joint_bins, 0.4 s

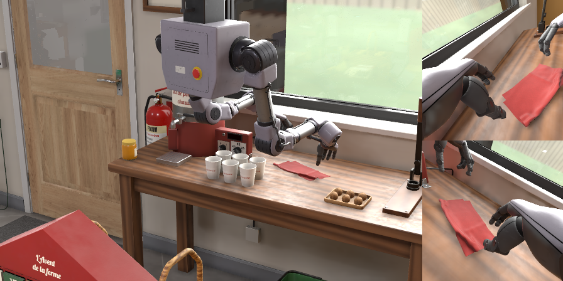R joints 11 -3 85 30 -61 -28, 539 -146 887, 2 27 -96, 90 41 14, 42, tips 16 25 123, 23 79 125, 5 84 125, -15 89 122, -37 90 109. L joints 21 -8 78 25 -64 -27, 593 103 928, 1 -28 -96, -88 45 -14, 72, tips 14 -3 126, 25 -92 127, 5 -89 127, -12 -57 110, -31 -62 106. Torso joints 597. Base. Camera -1612 -1636 1850, 67 67 -32, 70 -71 -1

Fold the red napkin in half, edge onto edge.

128 128 128 128 128 128 105 128 128 128 128 128 128 128 128 128 128 128 128 128 128 128 128 128 128 128 128 128 255 128 133 126 129 123 127 128 122 128 128 132 107 129 136 103 128 128 128 128
